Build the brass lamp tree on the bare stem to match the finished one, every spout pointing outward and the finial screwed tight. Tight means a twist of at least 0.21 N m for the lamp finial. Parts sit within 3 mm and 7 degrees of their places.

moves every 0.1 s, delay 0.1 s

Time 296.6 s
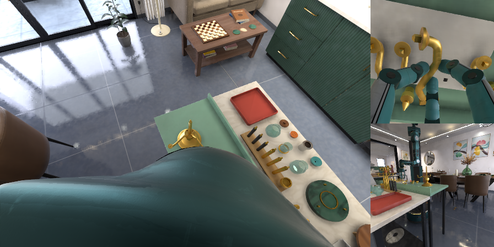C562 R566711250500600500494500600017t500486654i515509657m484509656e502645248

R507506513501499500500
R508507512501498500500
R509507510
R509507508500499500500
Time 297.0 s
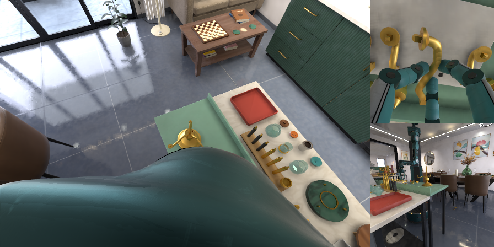C562 R569714255500600501492499600017t500486654i515509657m484509656e506645250

R510507506
R509507505500499500500
R508507504
R506507504
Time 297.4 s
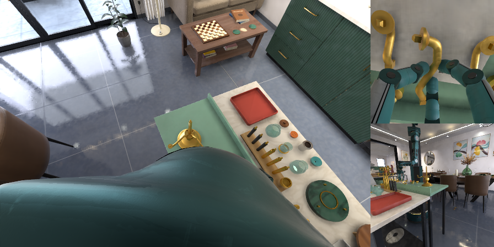C562 R573717258500600500491500600017t500486654i515509657m484509656e511644252

R506506503
R505505503
R504504502
R504503502
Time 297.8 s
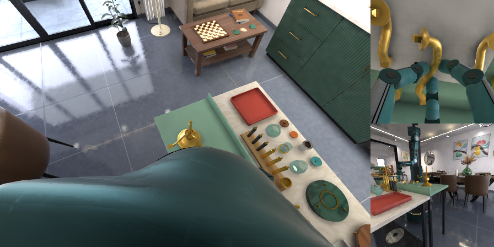C562 R576720259500600500491500600017t500486654i515509657m484509656e515644253

R504502501500499500500
R503502501
hold
hold
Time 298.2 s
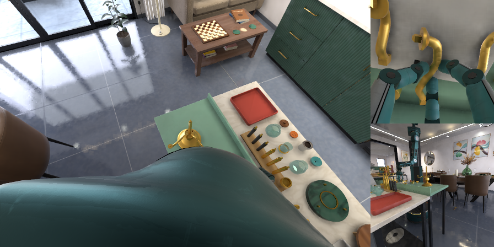C562 R577721260500600500490500600017t500486654i515509657m484509656e516644254

hold
R500500500
R500502500
R501503500
R501503500
R500503500
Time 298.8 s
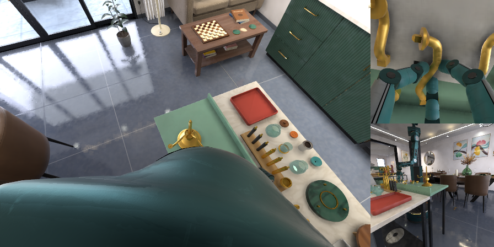C562 R577722260500600500490500600017t500486654i515509657m484509656e517644254

R499503500
R500503500
hold
R500503500i498499499
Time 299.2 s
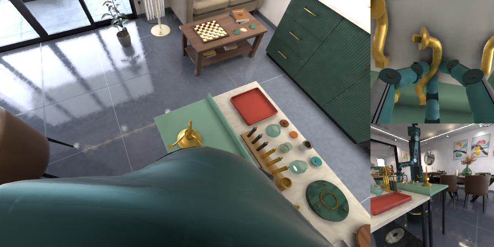C562 R577723260500600500490500600017t500486654i515509656m484509656e518643254

hold
Rm504498499
hold
R500502500
hold
Rt500499498i502501500m496502499
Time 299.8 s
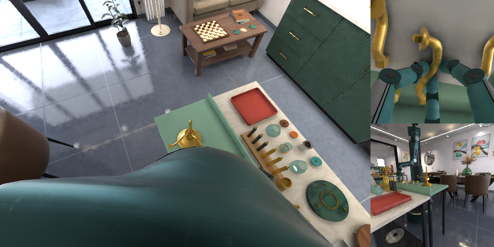C562 R577723260500600501490499600017t500486654i516509656m484509656e518643254

Rt500495499i504502500
Rt500495499i505503501
Rt500495498i506504501m496502499
R499502500t500493499i507504502m496502499
